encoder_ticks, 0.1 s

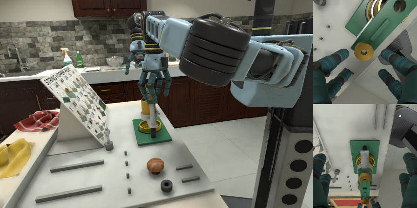R joints 114 22 -100 67 -56 92 23, 527 -70 241, -10 24 -97, -92 -38 0, 112, tips 18 -66 131, 19 66 131, -19 66 131, -19 -66 131. L joints 105 50 -84 114 -74 102 -53, 411 173 202, 0 0 -100, -48 -88 0, 47, tips 19 32 131, 19 -32 131, -19 -31 131, -19 31 131. Torso joints 661. Base. Camera 295 754 377, 19 -92 -34, -98 -18 -4
3345,2302,912,2812,1415,3097,2311,112,18,-66,131,19,66,131,-19,66,131,-19,-66,131,3242,2622,1091,3339,1203,3208,1441,47,19,32,131,19,-32,131,-19,-31,131,-19,31,131,661,0,0,2048

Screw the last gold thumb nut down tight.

3345,2302,912,2812,1416,3097,2311,112,18,-66,131,19,66,131,-19,66,131,-19,-66,131,3254,2607,1080,3338,1211,3200,1733,47,19,32,131,19,-32,131,-19,-31,131,-19,31,131,661,0,0,2048
